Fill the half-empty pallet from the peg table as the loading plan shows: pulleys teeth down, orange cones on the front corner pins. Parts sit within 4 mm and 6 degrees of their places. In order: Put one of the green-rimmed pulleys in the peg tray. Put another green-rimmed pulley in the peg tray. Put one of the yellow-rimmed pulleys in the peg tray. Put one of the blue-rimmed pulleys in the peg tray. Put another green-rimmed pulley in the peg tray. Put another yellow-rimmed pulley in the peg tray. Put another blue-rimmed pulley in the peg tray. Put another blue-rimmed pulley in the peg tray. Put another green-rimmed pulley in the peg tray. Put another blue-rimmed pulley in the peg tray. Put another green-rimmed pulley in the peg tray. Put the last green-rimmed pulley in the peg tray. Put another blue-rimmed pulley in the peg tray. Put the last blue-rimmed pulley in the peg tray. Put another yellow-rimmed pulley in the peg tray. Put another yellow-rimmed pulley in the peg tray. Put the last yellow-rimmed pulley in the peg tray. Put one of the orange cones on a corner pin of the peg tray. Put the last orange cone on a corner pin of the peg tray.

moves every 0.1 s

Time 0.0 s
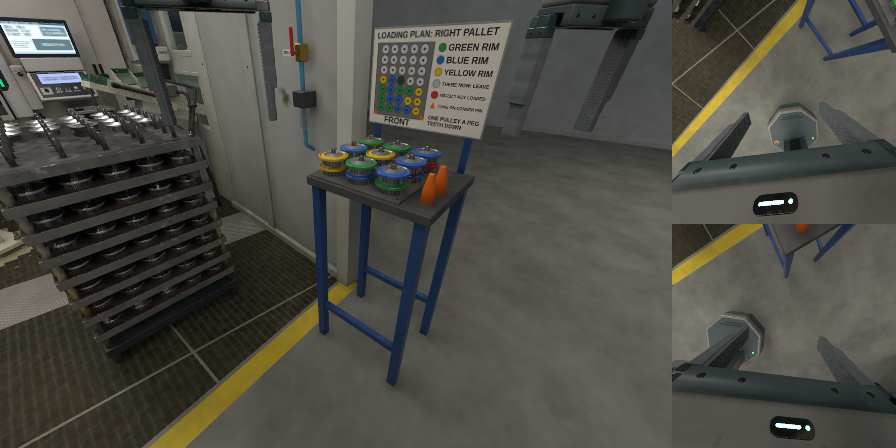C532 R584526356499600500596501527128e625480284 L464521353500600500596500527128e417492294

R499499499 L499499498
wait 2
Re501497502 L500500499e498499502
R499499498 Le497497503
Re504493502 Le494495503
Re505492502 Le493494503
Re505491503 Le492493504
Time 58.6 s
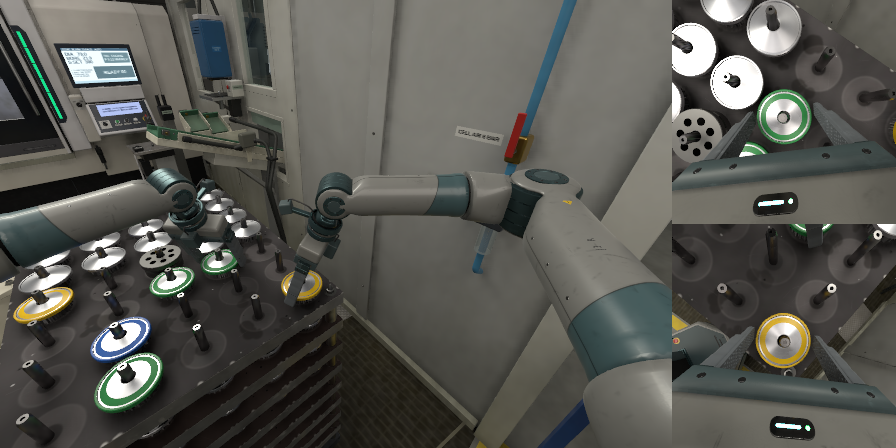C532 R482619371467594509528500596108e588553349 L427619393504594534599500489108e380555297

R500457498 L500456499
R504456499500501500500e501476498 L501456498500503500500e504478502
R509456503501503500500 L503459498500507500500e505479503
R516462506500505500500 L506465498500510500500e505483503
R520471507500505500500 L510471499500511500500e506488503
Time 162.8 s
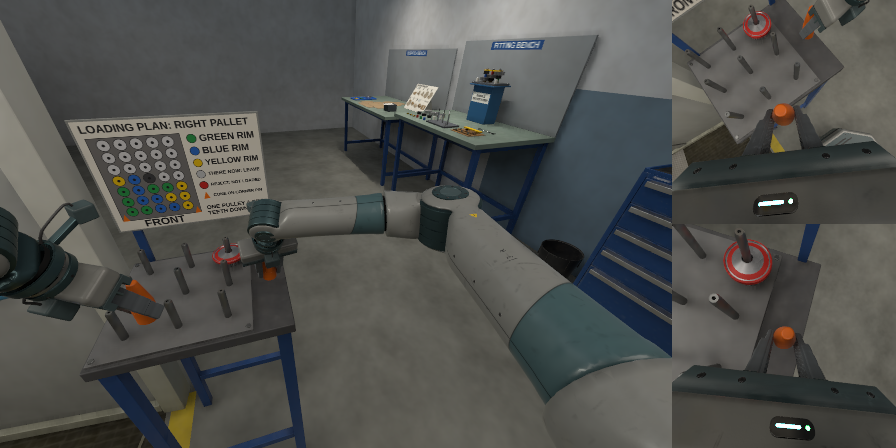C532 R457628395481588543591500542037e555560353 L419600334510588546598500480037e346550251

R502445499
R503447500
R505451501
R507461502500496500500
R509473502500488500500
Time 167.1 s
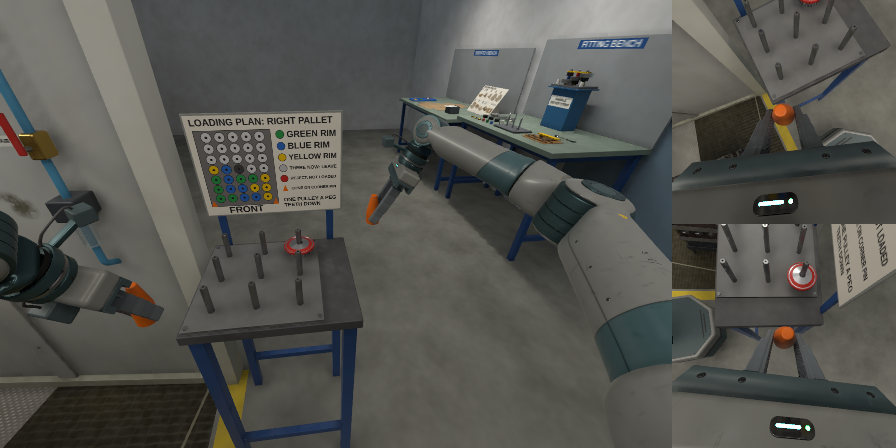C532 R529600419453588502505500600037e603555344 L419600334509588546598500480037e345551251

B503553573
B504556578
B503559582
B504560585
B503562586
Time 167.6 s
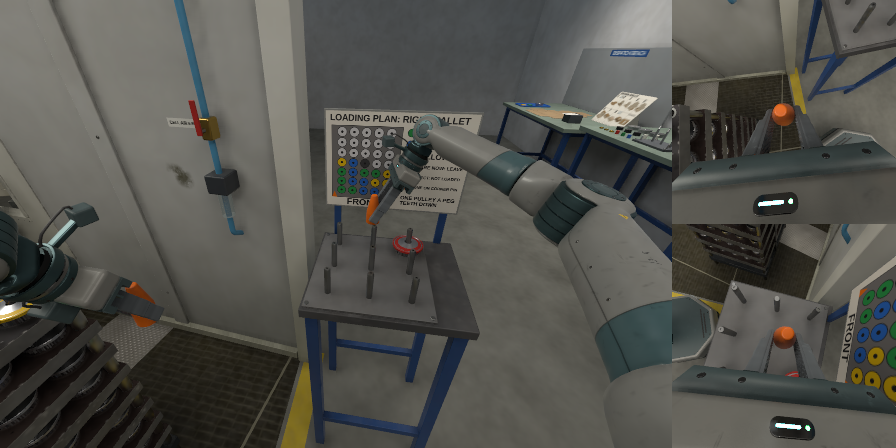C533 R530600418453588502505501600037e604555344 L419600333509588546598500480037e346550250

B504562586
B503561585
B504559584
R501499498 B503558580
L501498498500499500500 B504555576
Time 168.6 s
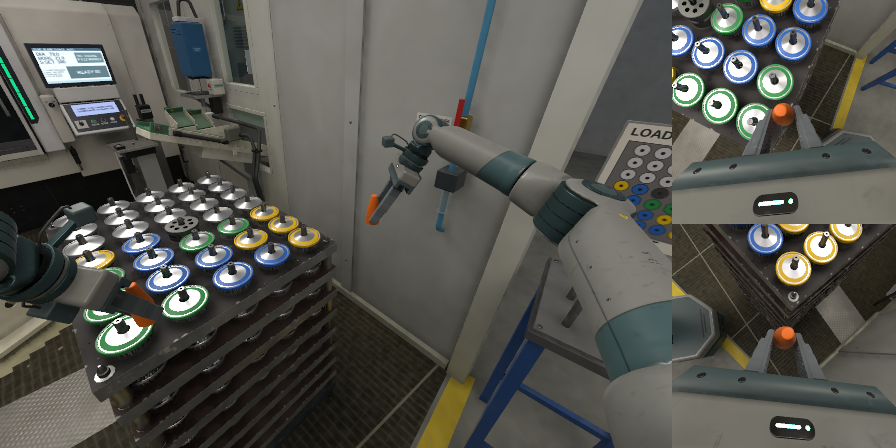C532 R530600418454589502505500600037e605555344 L419600334510588546598499480037e347550251

B503522532
B502516522
B501509513
hold
hold
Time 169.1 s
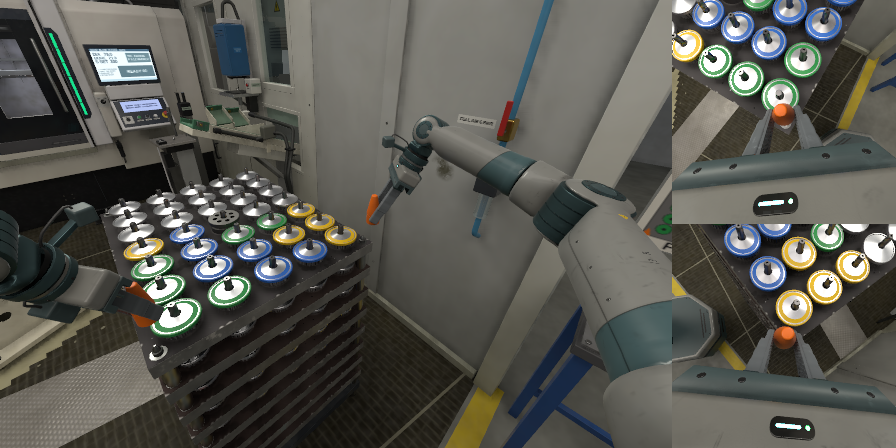C532 R530600419454589502505500600037e605555344 L419600334510588546598500480037e347550251

hold
hold
hold
hold
L500499499
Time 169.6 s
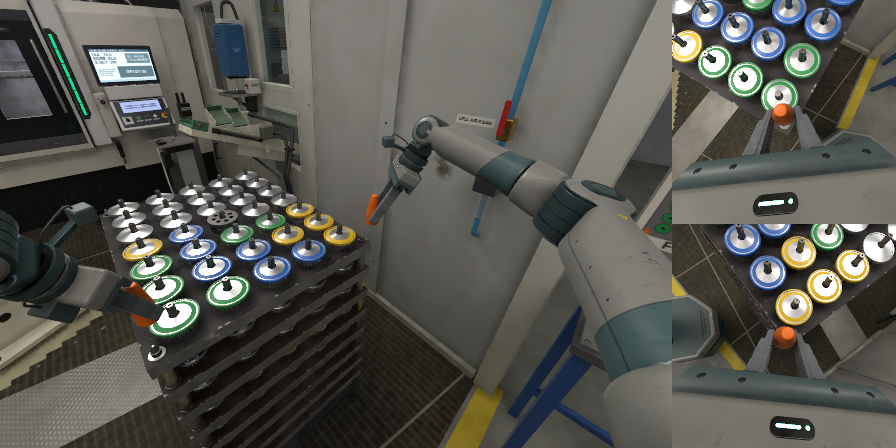C532 R530600419453588502505500600037e604556344 L419600334509588546598500480037e346551251

hold
hold
R496499504 L498500495
R491501510 L495502492500499500500
R486506515500499500500 L494507490
R484513517501498500500 L494512490500498500500
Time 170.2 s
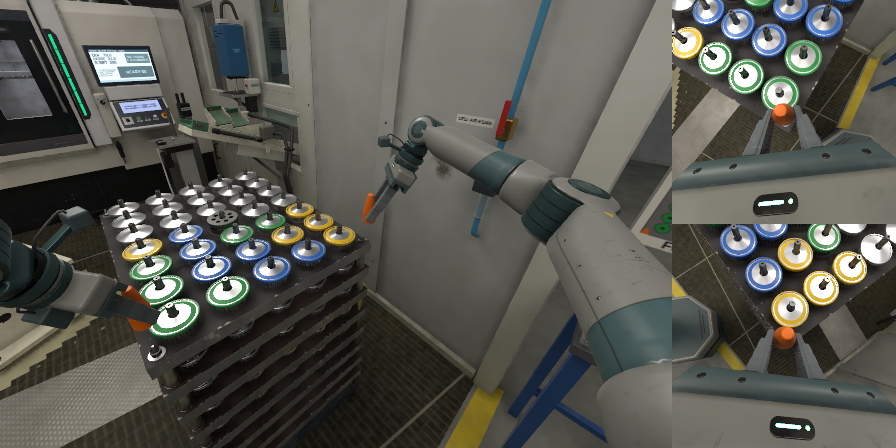C532 R527601422453588501504501600037e600556346 L417602332509588546598500481037e345551249

R487516514 L495515492
R492518509 L497517493
R497525504 L498525495
R499533501 L500534496
R500536500 L500536498
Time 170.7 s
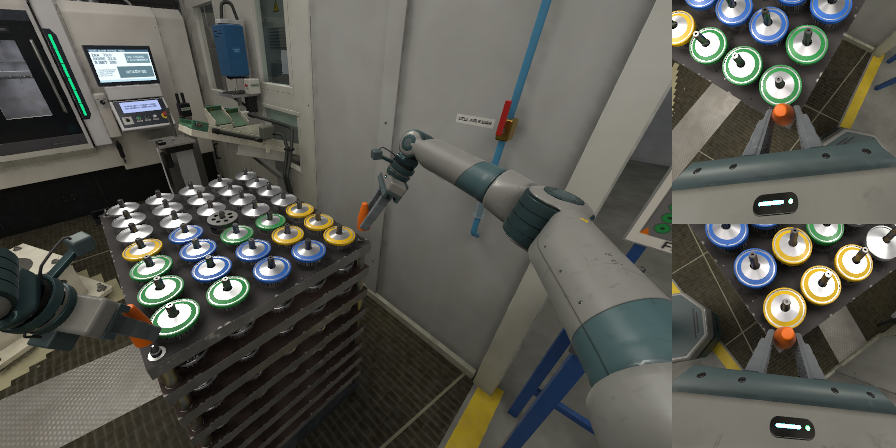C532 R524612425453588502503500600037e594560348 L416612330508589546598500482037e344556247

R499531499 L500532500
R499525499 L500525501
R498520498e496510500 L501521501
R499516498e495505502 L501516500
R499512499e495504501 L501513500
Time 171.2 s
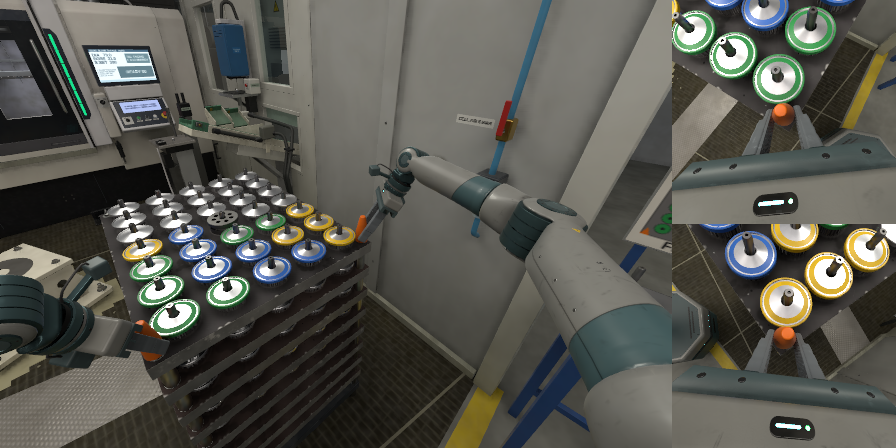C532 R523622425453588502503500600037e594566348 L416622331508588546598500482037e344562247

R501508499
hold
L501500499
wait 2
R500500499500500500527 L500500499500500500527
hold
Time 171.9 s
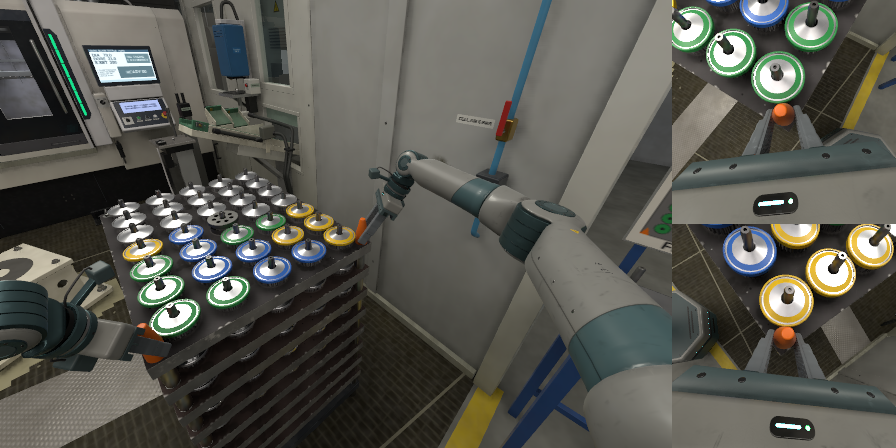C532 R523623426453588502503500600037e594566348 L416623331508588546598500482037e344563247

hold
hold
R500488498 L501488499
R501468498 L501469499
R501449499 L501450500
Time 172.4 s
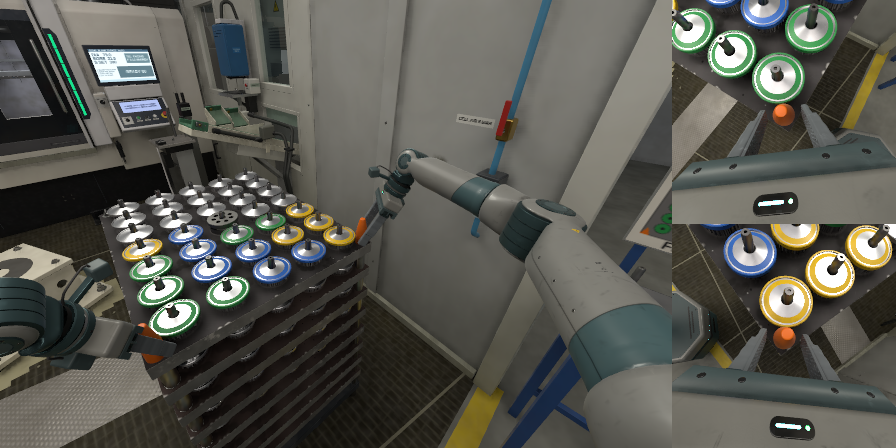C532 R523621425453588502503500600064e594565348 L416621331508588546598500482064e344561247

R501438499 L501438499e501467503
R501435494 L501437499
R503434487e504466498 L500442499
R507439474 L500448499
R512447461 L500453499
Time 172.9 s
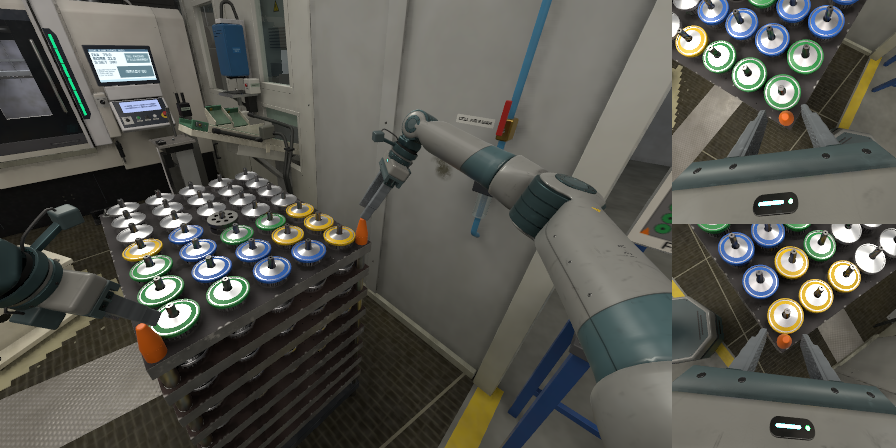C532 R524596423453588502503499600064e596553347 L416598331508588546598500482064e345549247

R514459453 L501459498
R514471452 L502465499
R511482462 L501474499
R506491476
hold
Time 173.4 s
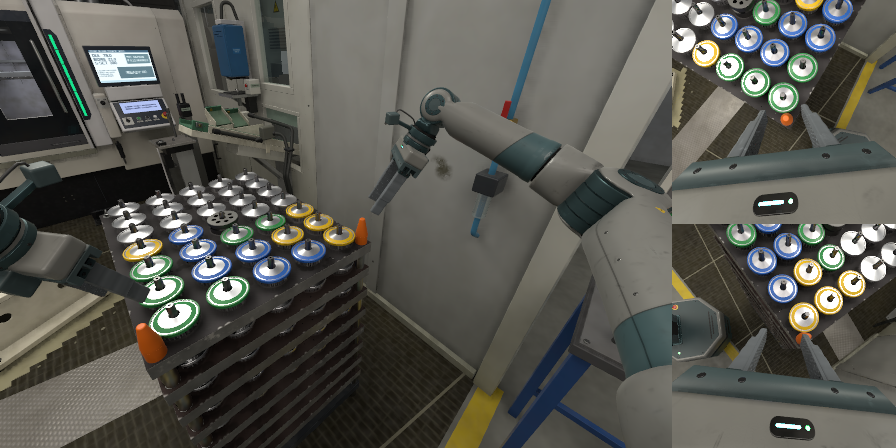C532 R528584407453588502503499600064e610550341 L416585331508588546598500482064e345544249

hold
hold
hold
R501499498
hold
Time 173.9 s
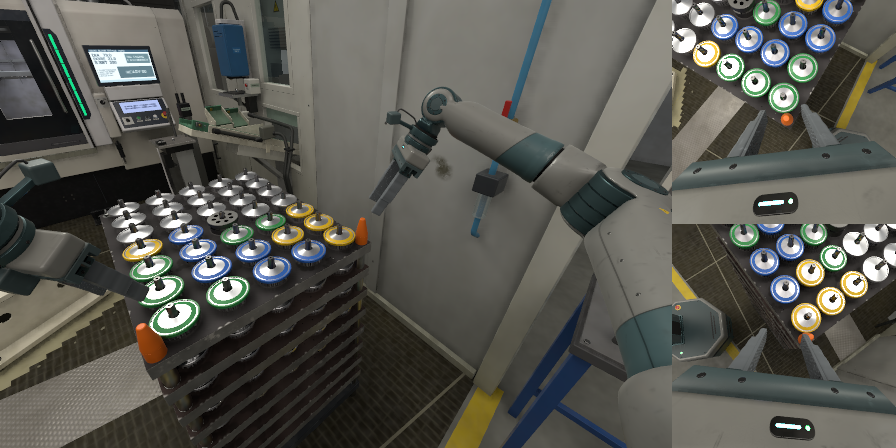C532 R529584406453588502503500600064e611550341 L416584331508588546598500482064e346543249

L500499499
hold
hold
hold
hold
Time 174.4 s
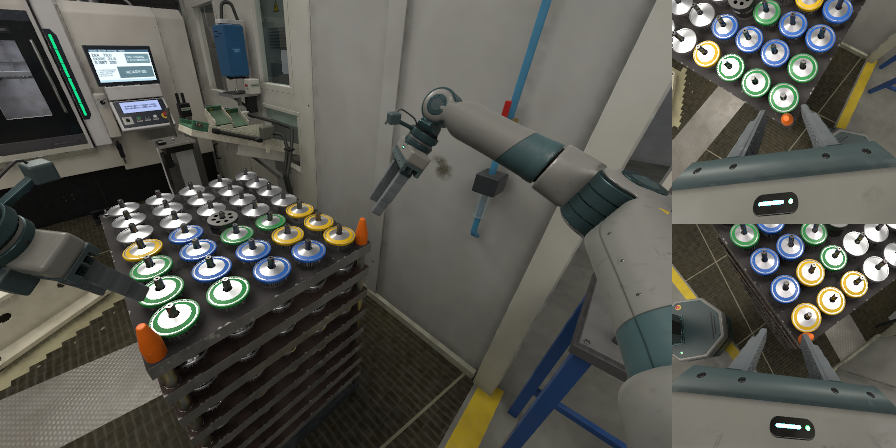C532 R529584406453588502503500600064e611550341 L416584331508588546598500482064e346543249

hold
hold
hold
hold
hold
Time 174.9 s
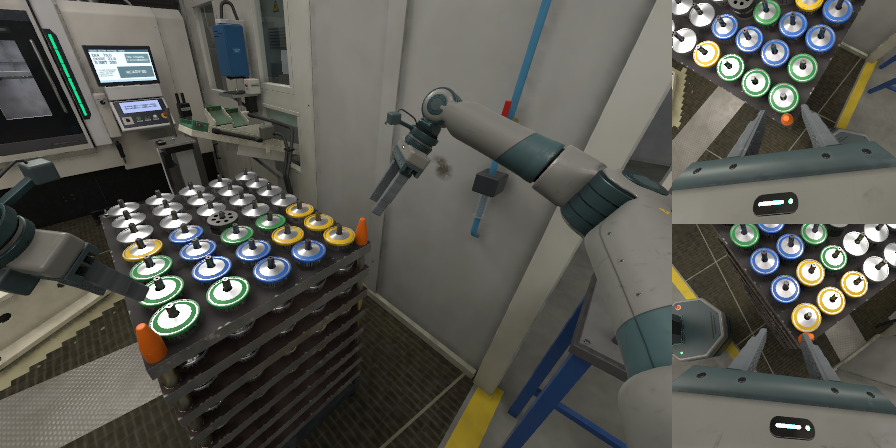C532 R529584406453588502503500600064e611550341 L416584331508588546598500482064e346543249

done
